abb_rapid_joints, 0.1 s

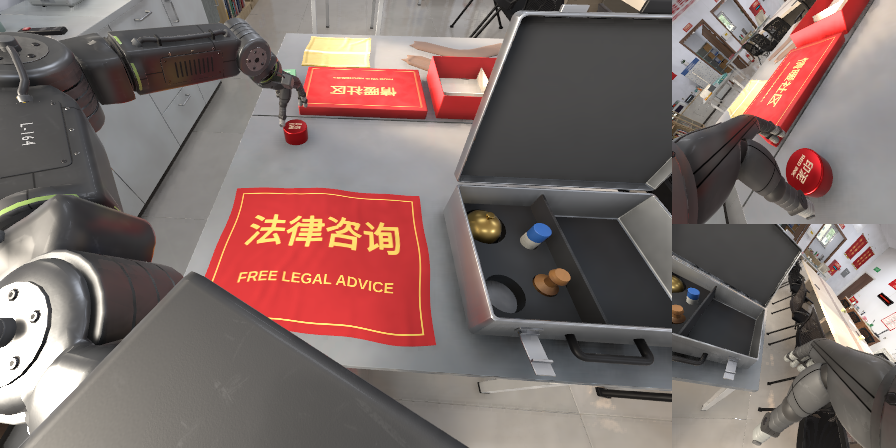R joints 81 110 -50 120 100 -80 14, 346 -450 1032, 0 0 -100, 100 0 0, 81, tips 13 -10 103, 18 89 104, 3 89 105, -11 90 102, -24 88 86. L joints 112 68 -120 86 83 -46 26, 587 435 859, 0 0 -100, -100 -7 0, 81, tips 12 9 103, 20 -88 104, 5 -88 105, -9 -34 56, -18 -33 50. Torso joints 583. Base. Head 30 55. Camera 114 36 1243, 49 29 -82, 50 -87 0
T_ROB_R: MoveAbsJ [80.7,109.8,-49.6,119.9,100.5,-79.5,14.4], vmax, fine, tool0;
T_ROB_R: g_MoveTo 80.6;
T_ROB_R: Set_thumb [12.5,-10.3,103.3];
T_ROB_R: Set_index [17.8,89.0,104.3];
T_ROB_R: Set_middle [3.3,89.5,105.3];
T_ROB_R: Set_ring [-10.6,89.9,102.2];
T_ROB_R: Set_little [-23.7,87.8,85.8];
T_ROB_L: MoveAbsJ [111.5,68.3,-120.3,85.8,83.3,-46.1,26.0], vmax, fine, tool0;
T_ROB_L: g_MoveTo 80.6;
T_ROB_L: Set_thumb [12.4,9.2,103.4];
T_ROB_L: Set_index [20.4,-88.0,104.5];
T_ROB_L: Set_middle [5.2,-88.4,105.4];
T_ROB_L: Set_ring [-8.7,-33.6,55.6];
T_ROB_L: Set_little [-18.2,-33.0,49.9];
Set_torso [583.4];
Set_base [0.0,0.0,0.0];
Set_head [30.1,55.0];

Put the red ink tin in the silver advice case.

T_ROB_L: MoveAbsJ [110.0,68.3,-120.6,85.7,82.5,-44.4,26.6], vmax, fine, tool0;
T_ROB_L: g_MoveTo 80.5;
T_ROB_L: Set_thumb [12.4,8.8,104.0];
T_ROB_L: Set_index [20.3,-87.4,105.3];
T_ROB_L: Set_middle [5.1,-88.2,105.9];
T_ROB_L: Set_ring [-8.8,-33.5,55.6];
T_ROB_L: Set_little [-17.7,-33.1,49.7];
Set_head [30.0,55.0];
